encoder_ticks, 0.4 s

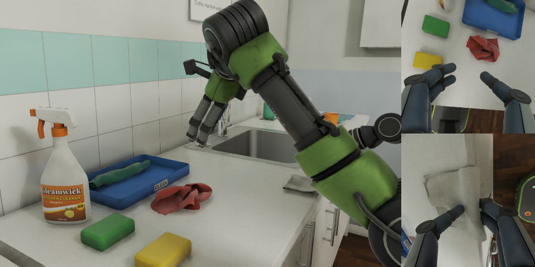R joints 14 -25 127 16 -41 162, 449 -279 27, 39 -1 -92, -92 3 -39, 9, tips 0 -14 146, 12 12 147, -12 11 147. L joints -1 20 119 45 -97 115, 610 116 232, 45 -12 -88, 13 -97 20, 40, tips 0 29 146, 12 -28 146, -12 -28 147. Torso joints 694. Base. Camera 277 647 381, 53 -82 -24, -84 -54 1
2206,1769,3491,2234,1583,3891,9,0,-14,146,12,12,147,-12,11,147,2034,2271,3398,2564,950,3353,40,0,29,146,12,-28,146,-12,-28,147,694,0,0,2048

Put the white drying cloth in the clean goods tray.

2204,1779,3493,2222,1559,3903,0,0,-7,146,12,4,147,-12,3,147,2034,2271,3399,2564,950,3354,40,0,29,146,12,-28,146,-12,-28,147,694,0,0,2048
